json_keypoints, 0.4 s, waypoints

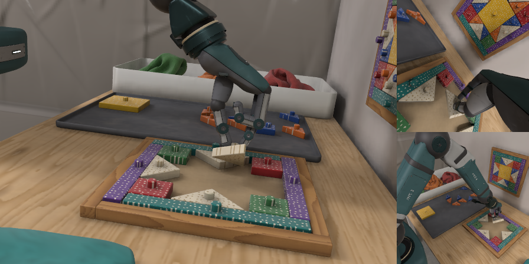R 600 -92 861, 0 -17 -99, 100 5 0, 2, tips 16 34 124, 16 58 126, 6 44 69. Base. Camera 586 -661 1033, -7 96 -28, 99 10 9
{"arm": {"points": [599.9, -71.6, 978.8, 589.7, -92.6, 860.7, 611.3, -91.6, 860.6], "thumb": [15.8, 34.0, 124.3], "index": [15.7, 57.8, 126.2], "middle": [6.4, 43.7, 68.6]}, "base": [0.0, 0.0, 0.000]}

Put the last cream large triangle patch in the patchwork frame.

{"arm": {"points": [601.6, -83.0, 953.5, 591.8, -104.2, 835.3, 611.8, -103.6, 835.3], "thumb": [16.0, 38.5, 123.6], "index": [16.1, 52.8, 124.8], "middle": [6.4, 43.6, 68.4]}}
